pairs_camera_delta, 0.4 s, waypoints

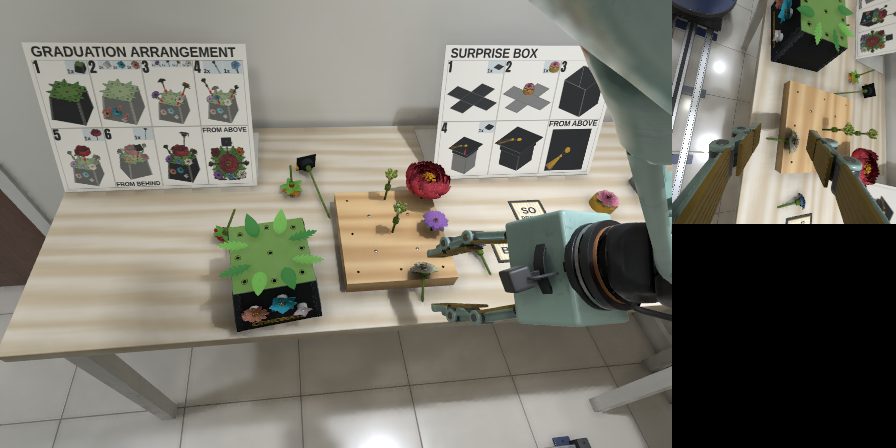R 177 89 609, -39 19 90, -4 -98 19, 74. Base. Camera 671, 6 -60 -80

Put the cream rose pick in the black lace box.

position x=+1 y=-21 z=+14 rotation rx=+0.7 ry=-3.0 rz=-26.9 grip=+4 | base forward=+0 left=+0 turn_left=+0.0
